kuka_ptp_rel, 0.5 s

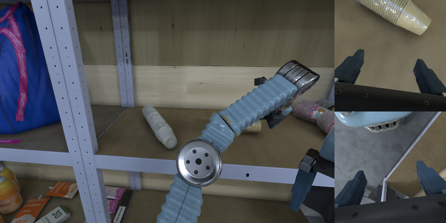R joints -78 26 -34 57 0 115 45, 309 47 145, 0 0 -100, 0 100 0, 94. L joints 4 37 52 42 -83 105 -117, 621 302 103, 35 43 -83, 80 -60 3, 94. Torso joints 254. Camera 30 74 367, 58 73 -36, 78 -62 0

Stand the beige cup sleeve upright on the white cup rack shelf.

L: PTP_REL {A1 0.91, A2 2.03, A3 -1.82, A4 -6.38, A5 -0.47, A6 -4.34, A7 12.87}
